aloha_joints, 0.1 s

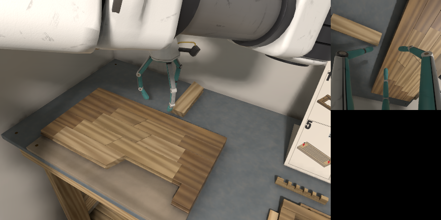R joints 63 54 -77 84 -105 79 62, 533 -297 82, -1 0 -100, -85 53 1, 88, tips 0 -50 199, 44 25 199, -44 25 199. Torso joints 491. Base. Camera -84 -363 563, 76 7 -65, 12 -99 3
[1.095, 0.941, -1.344, 1.467, -1.831, 1.385, 1.077, 0.50, 0.000, -0.050, 0.199, 0.044, 0.025, 0.199, -0.044, 0.025, 0.199, 0.491, 0.000, 0.000, 0.000]

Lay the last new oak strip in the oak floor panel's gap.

[1.116, 0.895, -1.308, 1.232, -1.815, 1.388, 1.153, 0.50, 0.000, -0.051, 0.199, 0.044, 0.025, 0.199, -0.044, 0.026, 0.199, 0.491, 0.000, 0.000, 0.000]
